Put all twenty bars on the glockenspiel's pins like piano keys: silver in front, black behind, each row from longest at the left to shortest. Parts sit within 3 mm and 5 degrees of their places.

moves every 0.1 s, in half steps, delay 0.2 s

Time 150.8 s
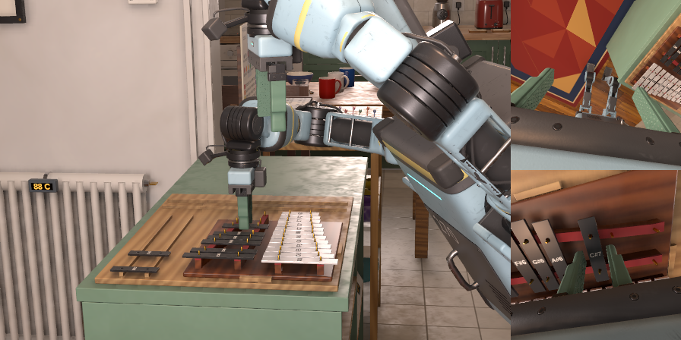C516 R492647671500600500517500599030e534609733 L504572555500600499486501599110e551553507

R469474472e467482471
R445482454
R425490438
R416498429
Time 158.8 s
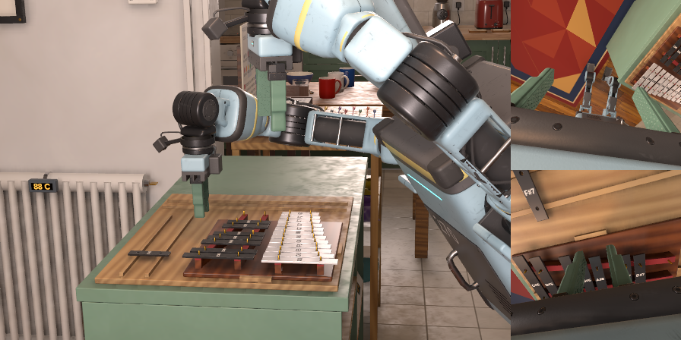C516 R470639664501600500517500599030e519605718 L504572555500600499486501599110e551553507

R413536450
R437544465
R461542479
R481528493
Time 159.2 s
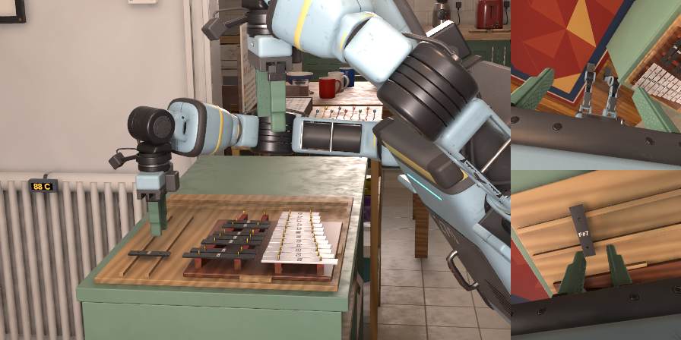C516 R447645650501600500517500599030e508605697 L503572555500600499486501599110e551553507

R494512499
R499504502
R500502500
hold
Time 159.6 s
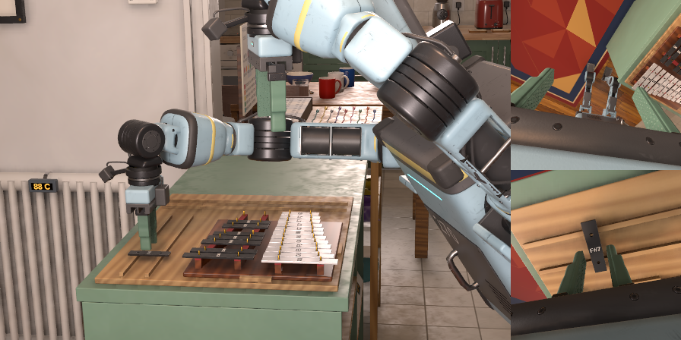C516 R443650649500600500517500599030e506607691 L504572555500600499486501599110e551553507

hold
R500508500500502500500
R500516500
R500518500
R500516500
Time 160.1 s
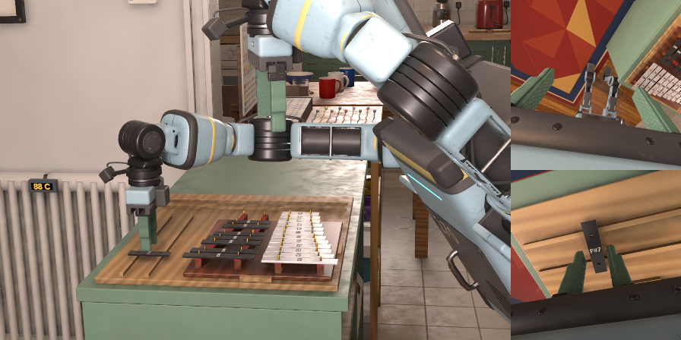C516 R443651649500600500518500598030e506607691 L504572555500600499486501599110e551553507

R500510500
hold
hold
R500500500500500500470
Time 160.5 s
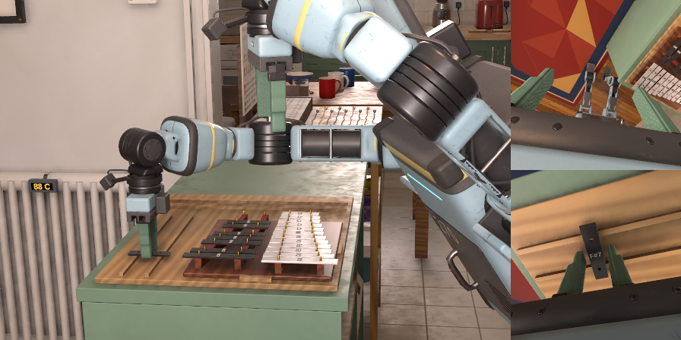C516 R443654649500600500518500598030e506609692 L504572555500600499486501599110e551553507

hold
hold
hold
R500496500
R500476500
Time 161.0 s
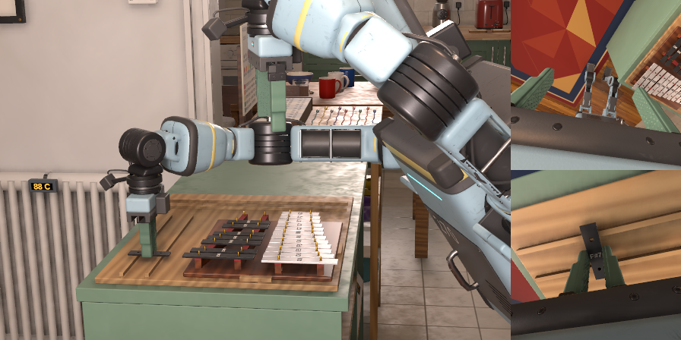C516 R443654649500600500518500598019e506609692 L504572555500600499486501599110e551553507

R502456501
R510450507
R521456517
R544462534e520486556
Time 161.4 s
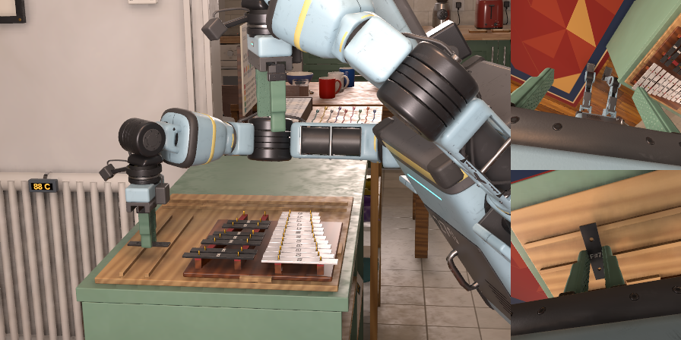C516 R443649649500600500518500598019e506607692 L503572555500600499486501599110e551553507

R566472551e532490582
R581482563e546502595
R587490568e553506594
R591494570e561506591
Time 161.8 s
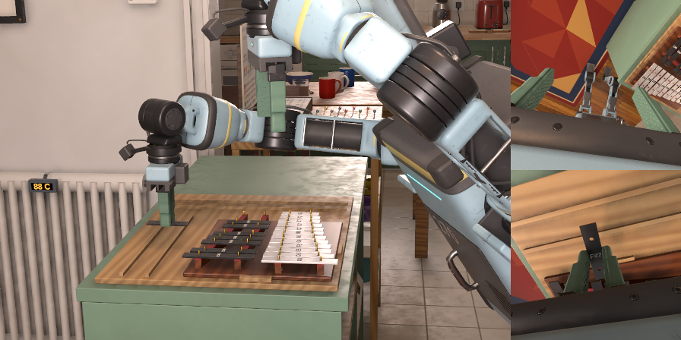C516 R455640658499600500518500598019e511604703 L503572555500600499486501599110e551553507

R591500570499500497500e571506589
R591500570
R591500570
R587504568
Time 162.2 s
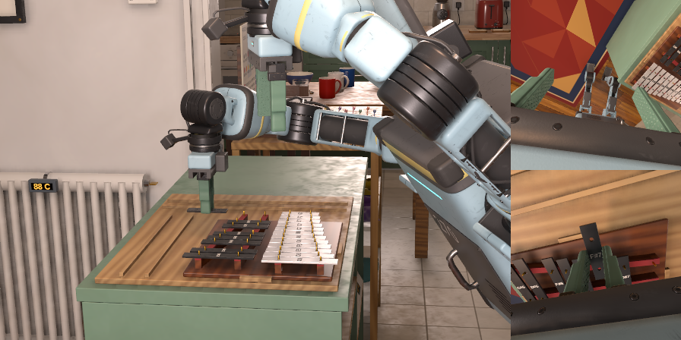C516 R475639673499600500518500598019e524605724 L504572555500600499486501599110e551553507

R581510563
R562516547
R541522531
R520520514
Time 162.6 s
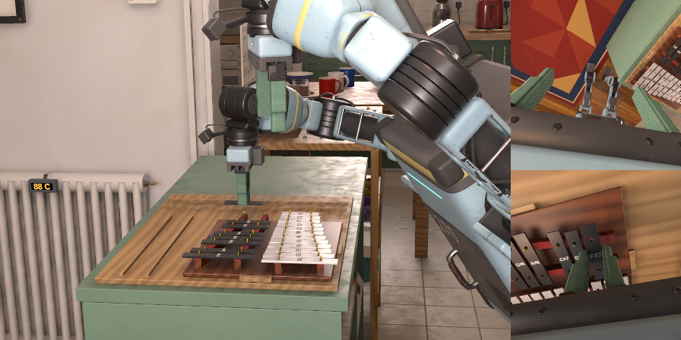C516 R493641687499600500518500598019e543606739 L504572555500600499486501599110e551553507

R506514505
hold
hold
hold
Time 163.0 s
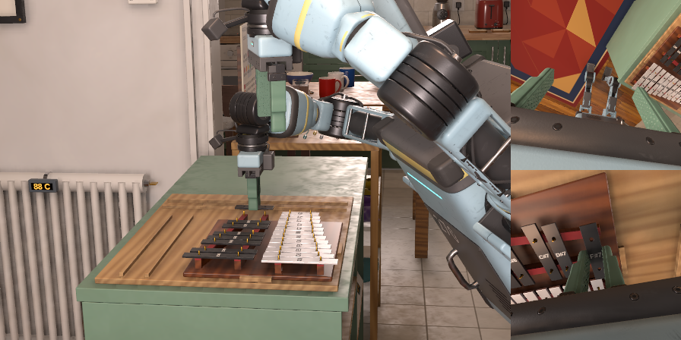C516 R497644690500600500518500598019e550606743 L504572555500600499486501599110e551553507

R498502499
R498504499
R500506500
R500508500
R500510500
R500512500
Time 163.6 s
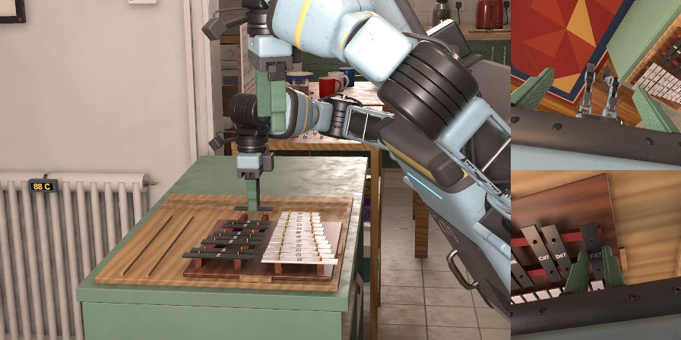C516 R497645690500600500518500598019e550607743 L504572555500600499486501599110e551553507

R500512500
R500510500
R500508500
hold
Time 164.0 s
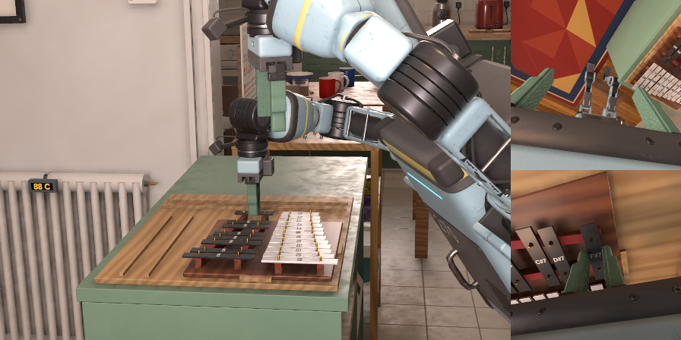C516 R497648690500600500518500598019e550607743 L504572555500600499486501599110e551553507

hold
R500502500500500500515
R500502500500500500511
hold
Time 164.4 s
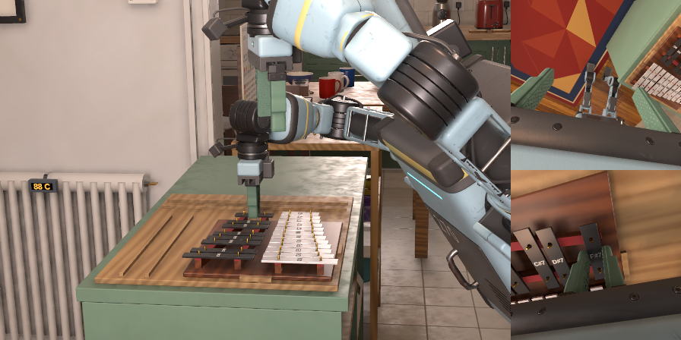C516 R497649690500600500518500598019e550607743 L504572555500600499486501599110e551553507

hold
R500496500
R500484500
R500472500
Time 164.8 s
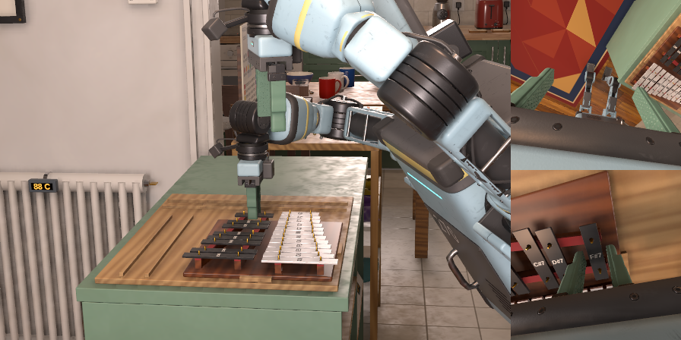C516 R497649690500600500518500598030e550608743 L504572555500600499486501599110e551553507

R501456503
R500444509
R500440524
R497438543
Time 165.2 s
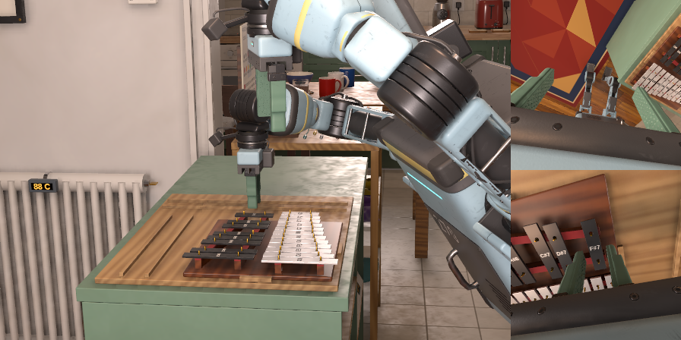C516 R497641690500600500518500598030e549606743 L504572555500600499486501599110e551553507

R496440560
R496442569
R497454567
R498468559e523482509 Le502500501
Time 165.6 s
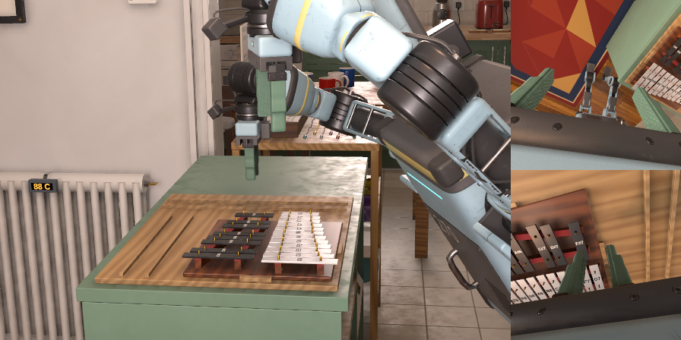C516 R496628701500600500518500598030e551604744 L504572555500600499486501599110e551553507

R497480543e518480504
R499490526e512490503
R499500511
hold
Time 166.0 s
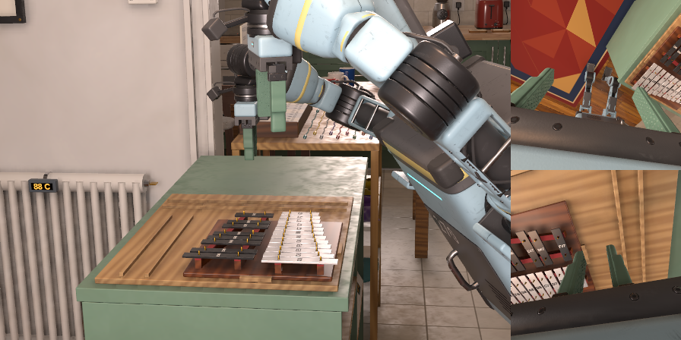C516 R496621712500600500518500598030e556601745 L504572555500600499486501599110e551553507

hold
hold
hold
hold
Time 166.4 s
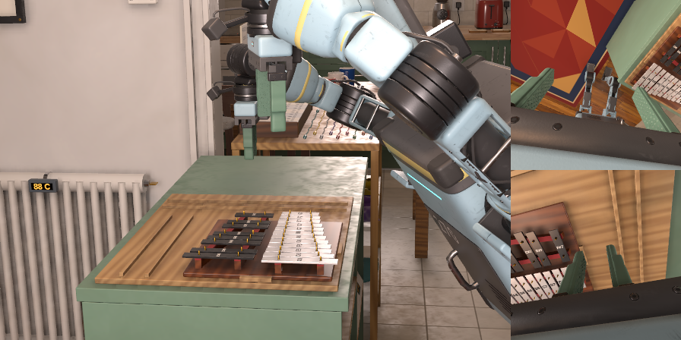C516 R496621713500600500518500598030e556600746 L504572555500600499486501599110e551553507

hold
hold
hold
hold
